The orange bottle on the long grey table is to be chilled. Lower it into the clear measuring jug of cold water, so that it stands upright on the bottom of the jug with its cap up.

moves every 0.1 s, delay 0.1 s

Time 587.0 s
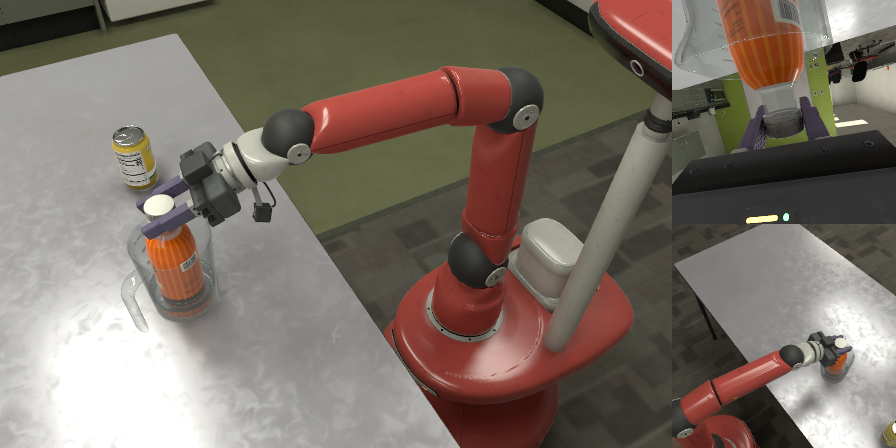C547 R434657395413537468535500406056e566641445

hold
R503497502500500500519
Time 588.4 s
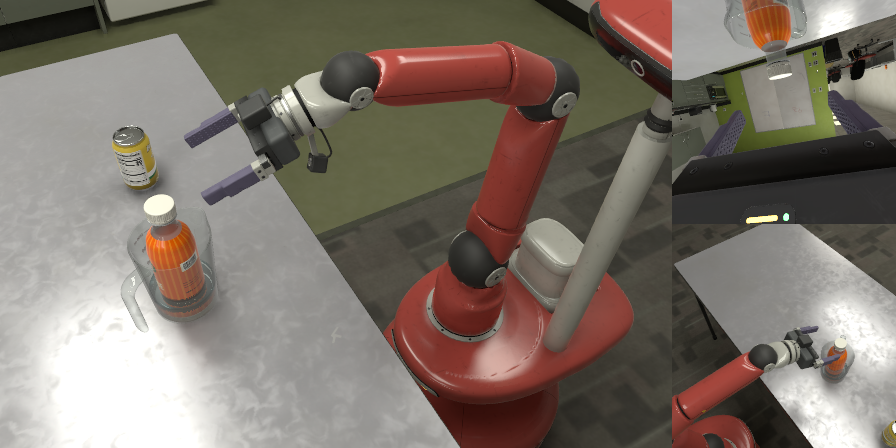C547 R454639402413537468535500406110e582642453

R500500501
hold
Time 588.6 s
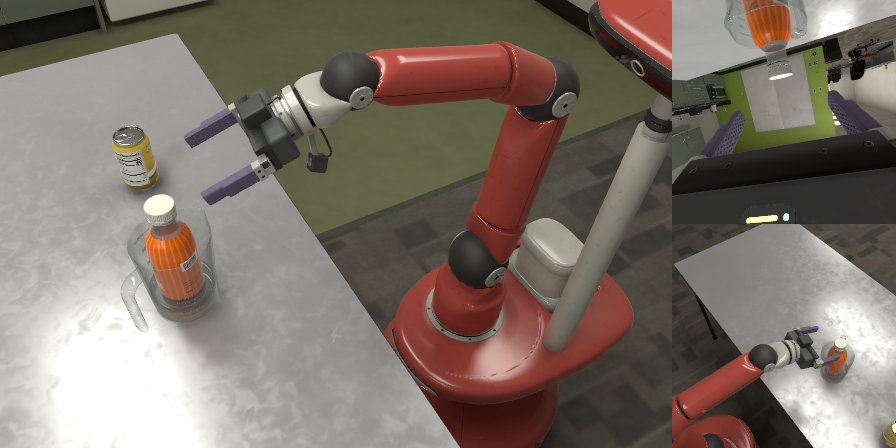C547 R454639402413537468535500406110e582642453

hold
hold
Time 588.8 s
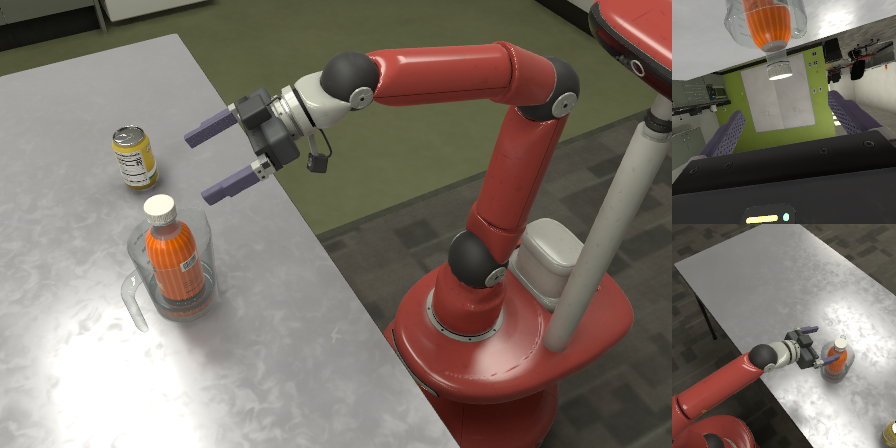C547 R454639402413537468535500406110e582642453

hold
hold
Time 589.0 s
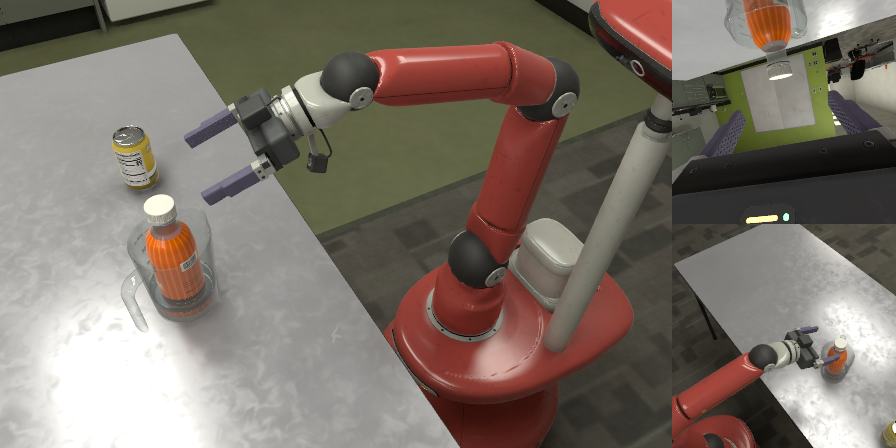C547 R454639402413537468535500406110e582642453

hold
hold
